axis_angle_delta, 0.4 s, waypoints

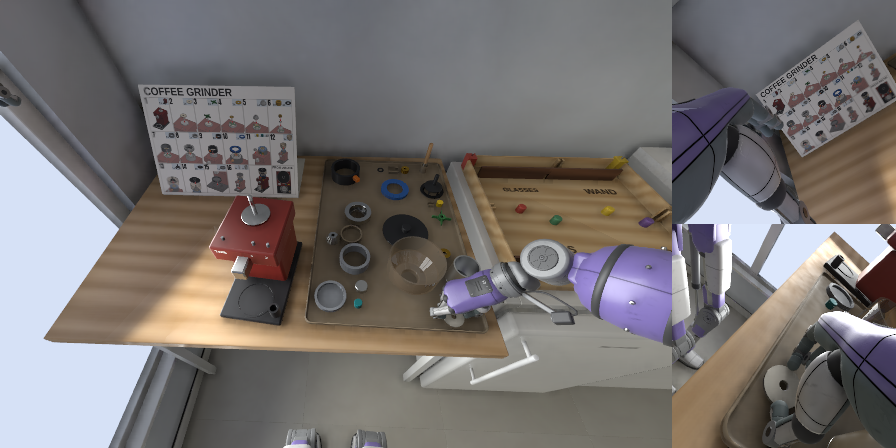R 288 -248 1, 0 0 -100, -8 100 0, 23, tips 17 20 107, 17 72 107, 6 44 68, -10 40 60. L 358 449 409, 8 0 -100, -100 0 -8, 96, tips 15 12 123, 21 -106 124, 4 -106 125, -13 -107 122. Base. Head 1 51. Camera 76 2 580, 63 1 -78, 2 -100 0

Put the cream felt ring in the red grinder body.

right position: 0.2 0.5 5.9; rotation: -0.03 -0.04 -1.00 2.4; gripper: 0.8; thumb: 0.0 0.4 -0.1; index: 0.0 -0.5 -0.1; middle: 0.0 0.0 -0.3; ring: 0.0 0.1 -0.3
left position: 0.0 0.0 0.1; rotation: 0.05 0.98 0.17 0.1
base: 0.0 0.0 0.0
